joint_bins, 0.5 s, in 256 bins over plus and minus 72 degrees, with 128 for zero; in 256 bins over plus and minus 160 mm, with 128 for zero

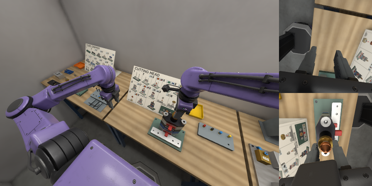R joints 160 -6 36 103 10 -67 137, 421 -7 246, 0 0 -100, -98 -20 0, 33. L joints 151 98 43 137 -37 -131 1, 335 335 200, 0 0 -100, 100 0 0, 42. Torso joints 786. Base. Camera 120 39 652, 59 33 -73, 49 -87 0

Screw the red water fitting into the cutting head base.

121 137 119 124 113 123 105 91 128 127 128 128 128 129 127 114 128 128 128 128
